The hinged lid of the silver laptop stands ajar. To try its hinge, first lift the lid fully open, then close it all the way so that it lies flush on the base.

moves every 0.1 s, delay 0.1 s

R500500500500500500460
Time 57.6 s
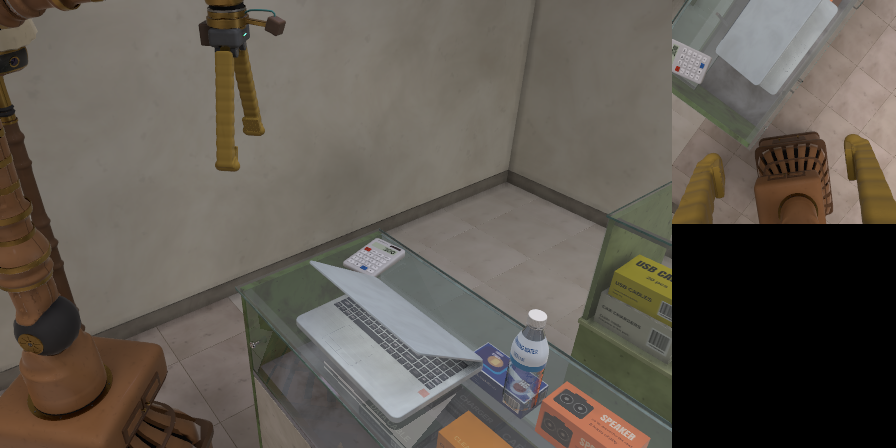C532 R453612492500600500484500401140

R502503498501501499460
R506508494503503498460
R513517488506507497500
R520526482508510495460
R525532479510512493460
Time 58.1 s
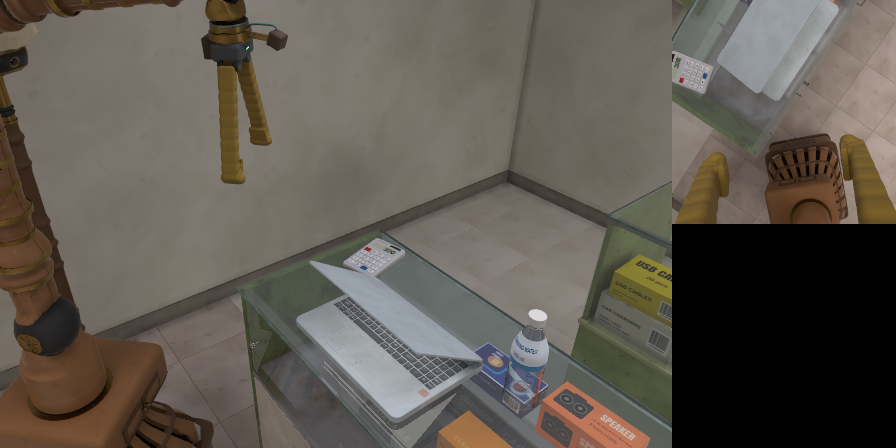C532 R457617489504600507477507403126

R527533477510513492460
R527534477510513492460
R526533477510514492460
R526534477510514492460
R527534478510513492460
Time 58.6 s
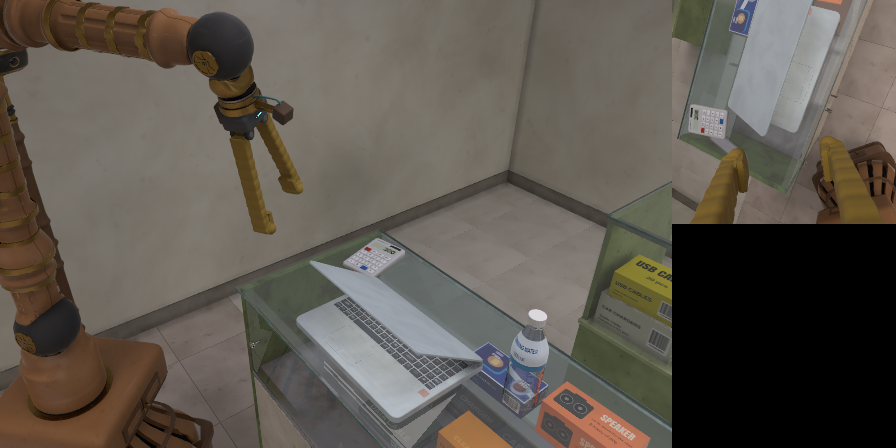C532 R471636477520595524456531415081

R527534478510513492463
R528535478510514492500
R529535480510514492500
R529535482510514492500
R529536486510514492500
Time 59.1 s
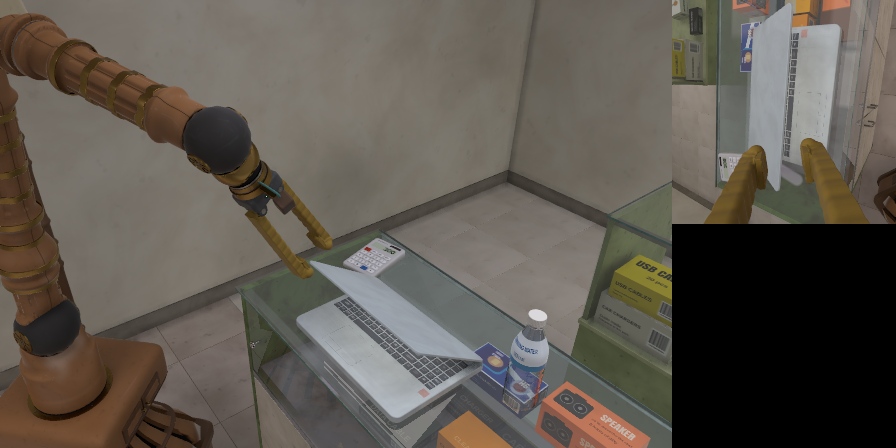C532 R487655465539585536443553437040

R529536490510514493500
R524530495507511494500
R516521500504506496500
R508511502
hold
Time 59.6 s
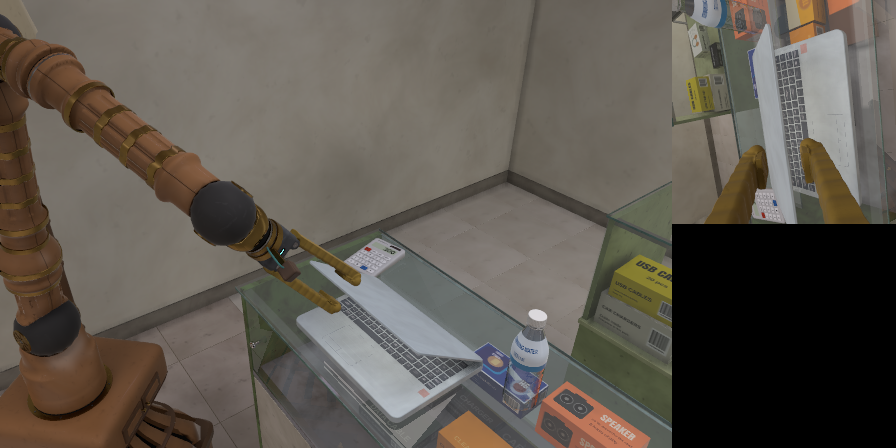C532 R499671462553575540439566456040

hold
R501500501
R504505503
R507510506
R512516509
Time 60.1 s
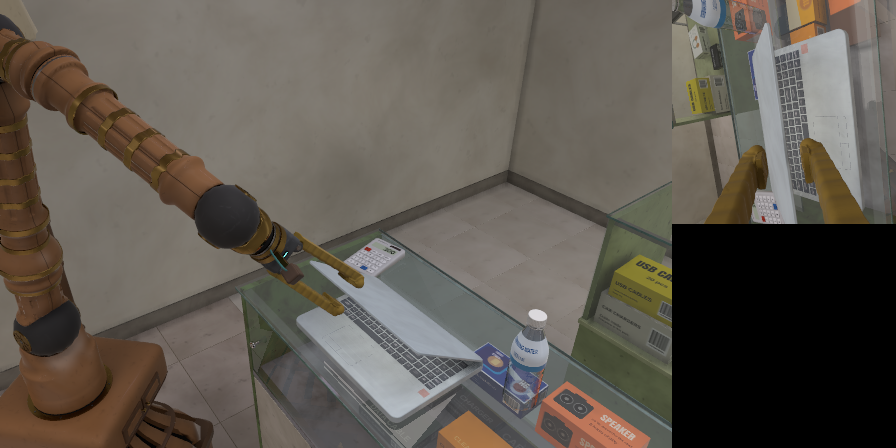C532 R501673463553575539439566456040

R516520511
R517518511
R516511511
R514500510499500500500
R514488510498500502500
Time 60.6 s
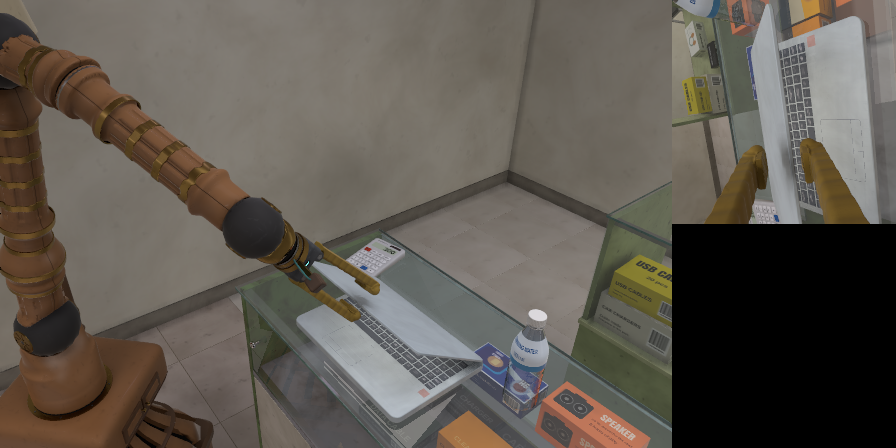C532 R510680470553576539439565455040

R517479512496500506500
R523474516494500509500
R529472521492500511500
R533472524491500512500
R537475526491500513500
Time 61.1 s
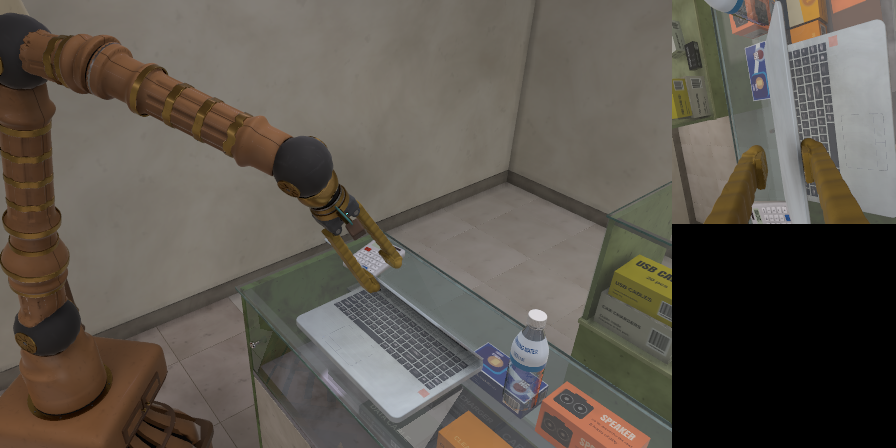C532 R520668477540587529430550449041

R539479527491499513500
R540484528491499513500
R540488528491500513500
R539494527491500512500
R538498526492500511500
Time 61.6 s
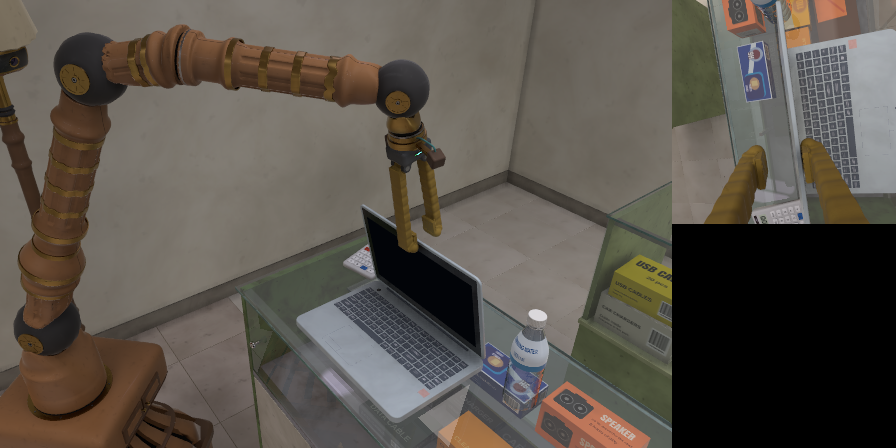C532 R541658492516598511421519442041

R535502525493500511500
R532505523493499510500
R530507522494499510500
R527509520494500509500
R524510517494500508500
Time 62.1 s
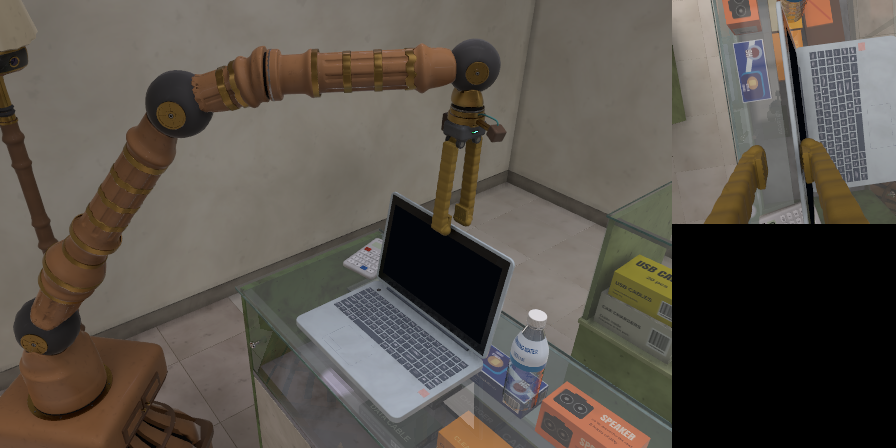C532 R558660505496600497419495441040

R518509513496500507500
R513507509497500505500
R508506505498500503500
R505504503499500502500
R503503502
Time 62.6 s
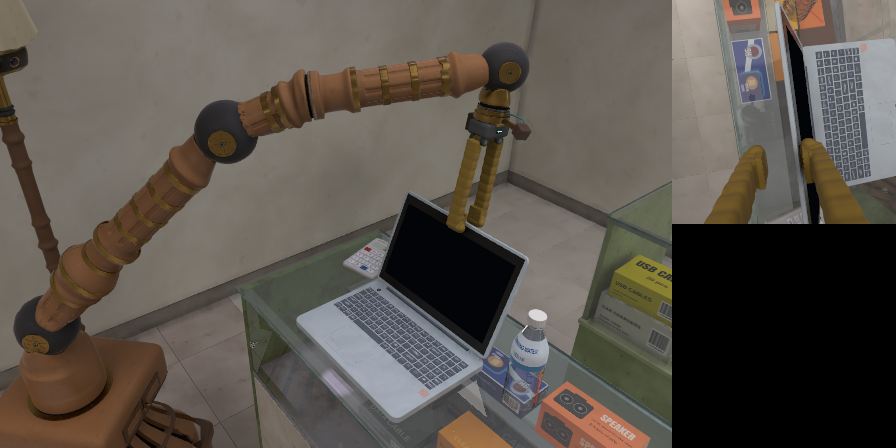C532 R566663511487599490420483442040

R501501501500500501500
R500501500
hold
hold
R500501500
R496498497501500499500
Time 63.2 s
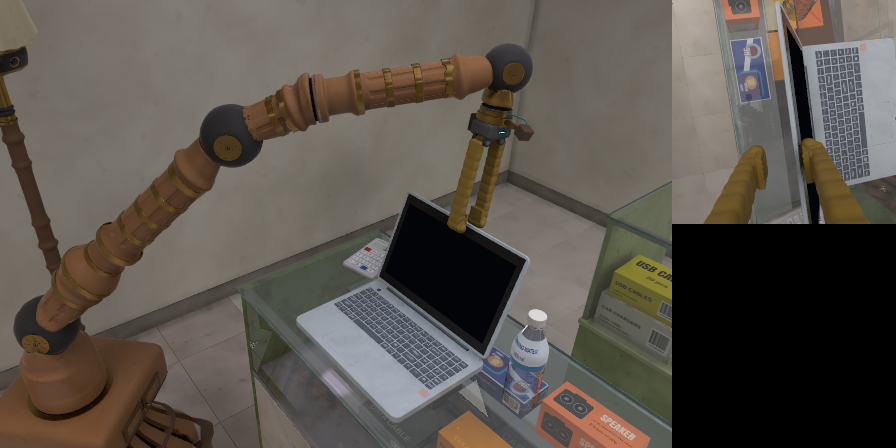C532 R566663511485598489420482442041

R490496493502500497500
R482492487503500496500
R476490483504500495500
R469491478504500494500
R463492474504500494500
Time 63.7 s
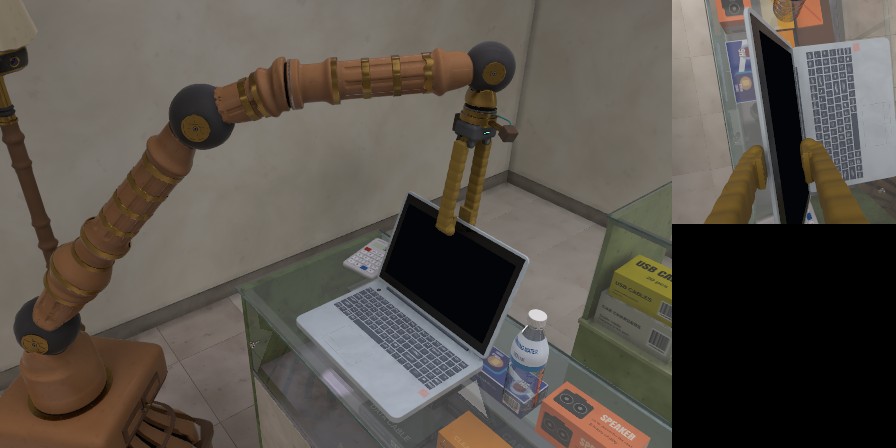C532 R558661505491599494420489442041

R458496470504500495500
R455499468503500495500
R454502467
R454506467501500498500
R455512468
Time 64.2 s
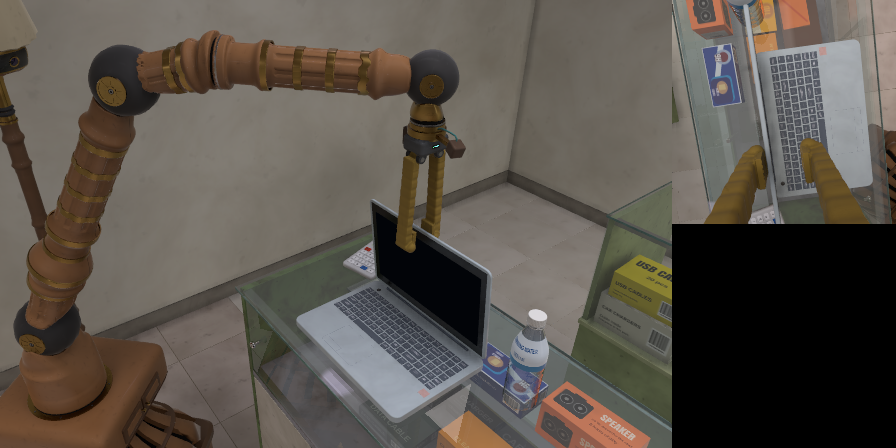C532 R535660488500600500419500441040

R456517468
R459523470
R462528473
R465533476
R468537478
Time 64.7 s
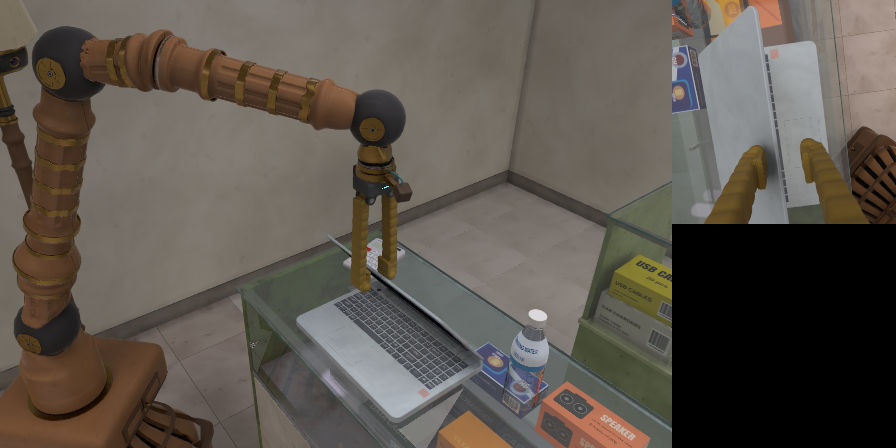C532 R513672471501600501419501441040

R472543481
R476546484
R481547488
R486545491
R491537494
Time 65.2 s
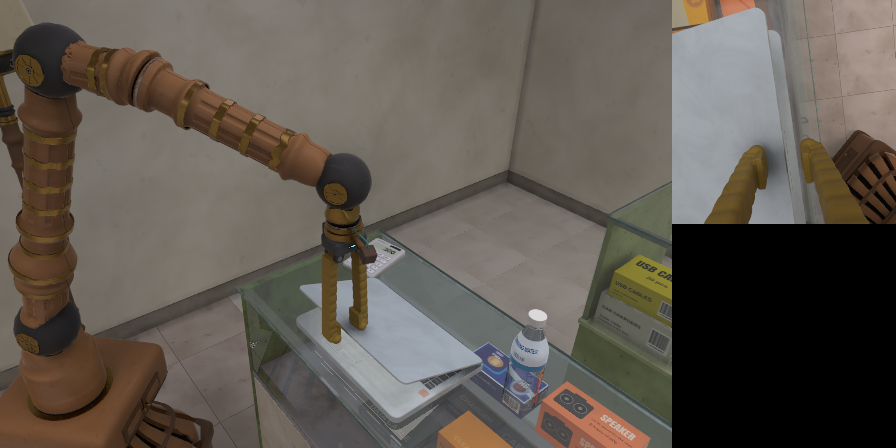C532 R499697462501600501419501441040

R495527496
R498517498
R499511500
R500507500
R500504500
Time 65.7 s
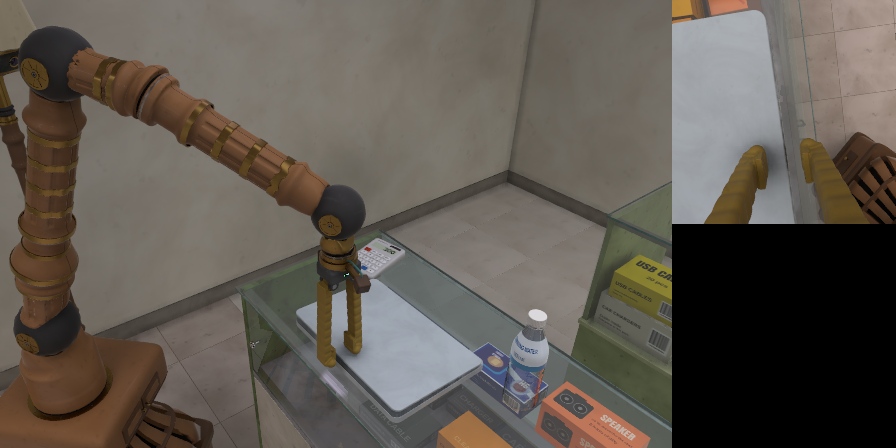C532 R497709461500600500419500441040

R500503500
R500503500
R500503500
R500503500
R500503500
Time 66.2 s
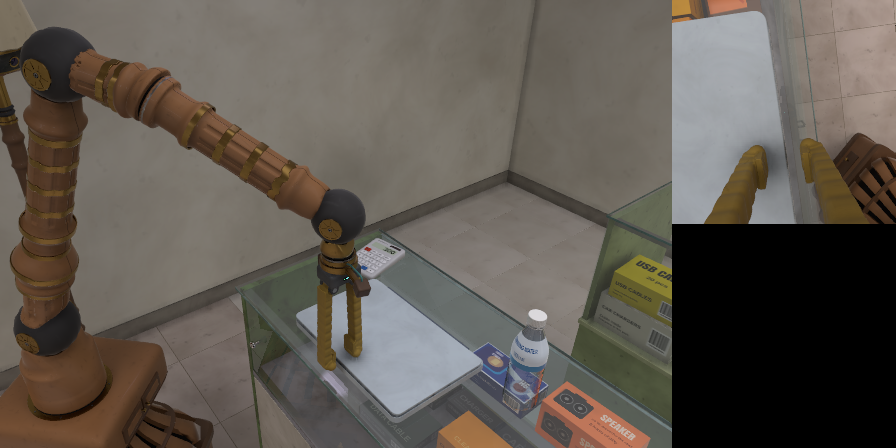C532 R497711461500600500419500441040

R500503500
hold
hold
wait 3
R499496500499500501540
R499486500499500501540
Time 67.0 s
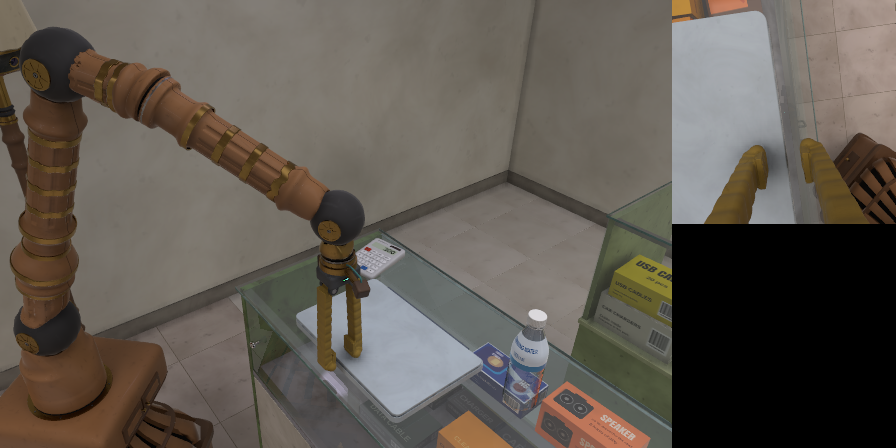C532 R498711461501600501419501441040

R498470500500500500540
R497458501500500500540
R493452503500500500540
R489452504500500501540
R485454505500500501540
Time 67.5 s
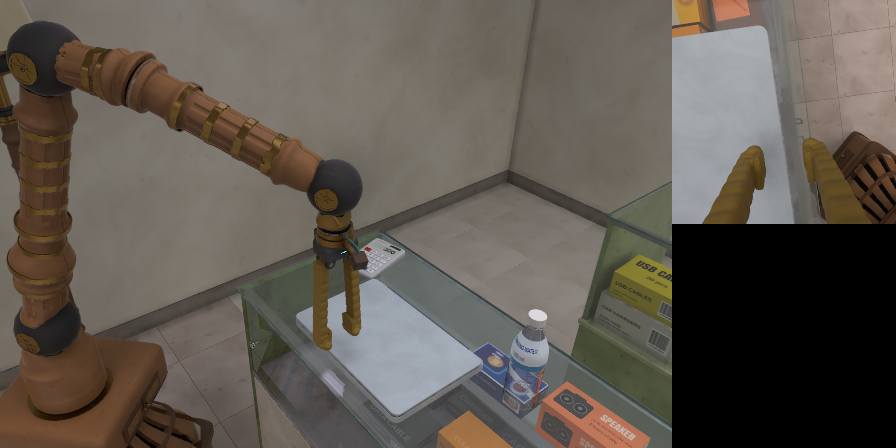C532 R496694461501600500419500441049

R483459505500500501540
R485469505500500500540
R490481503501500501540
R495491501501500501540
R499498500500500501540
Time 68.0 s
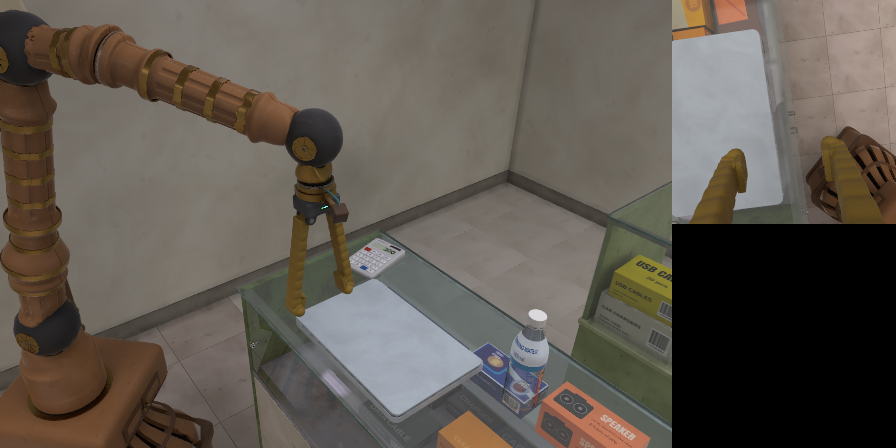C532 R488674463500600500419500441098

R500500500500500500537
hold
hold
hold
hold
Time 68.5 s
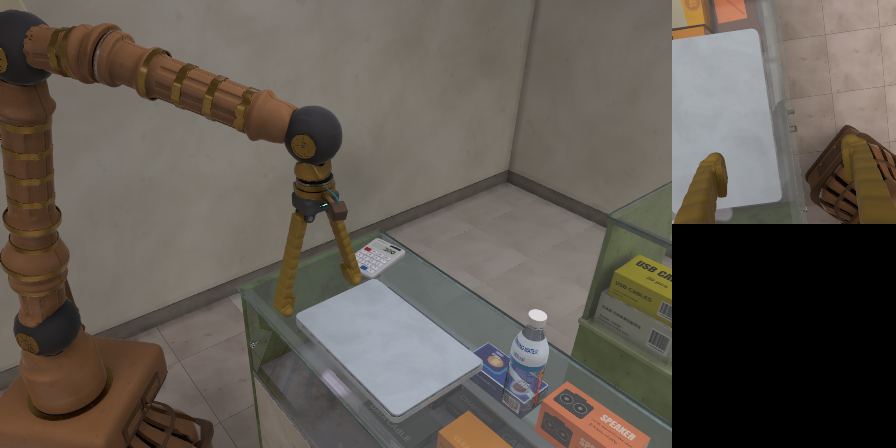C532 R488674463500600500419500441139

hold
hold
hold
hold
hold
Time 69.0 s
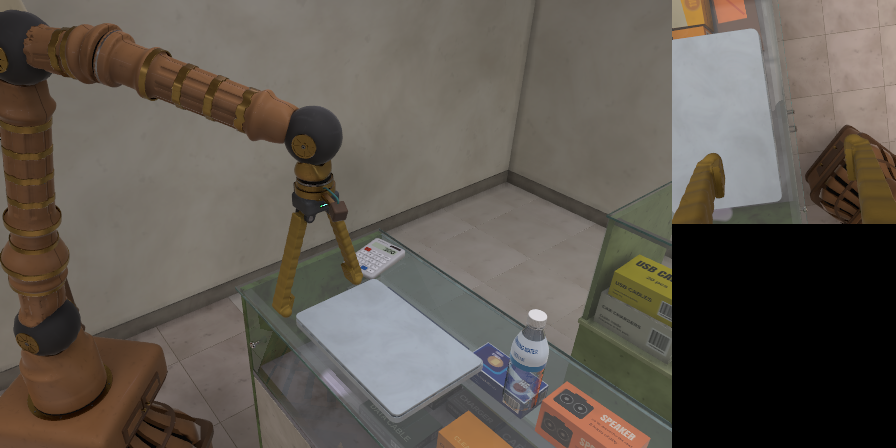C532 R488674463500600500419500441140

hold
hold
hold
hold
hold
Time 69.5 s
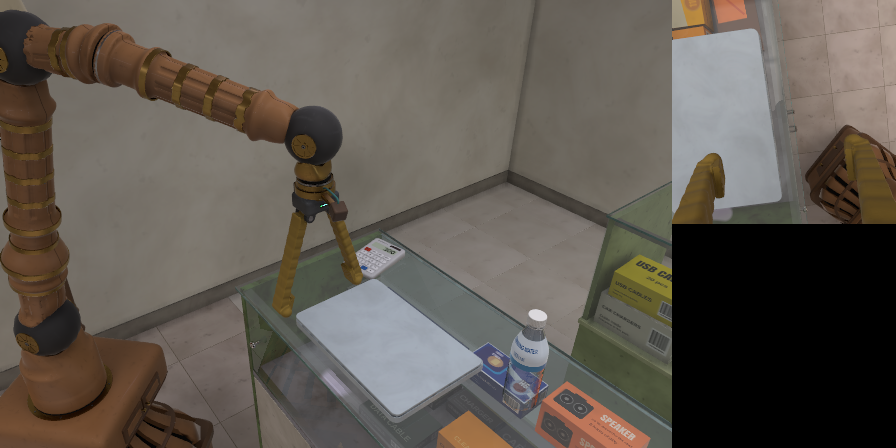C532 R488674463500600500419500441140

done
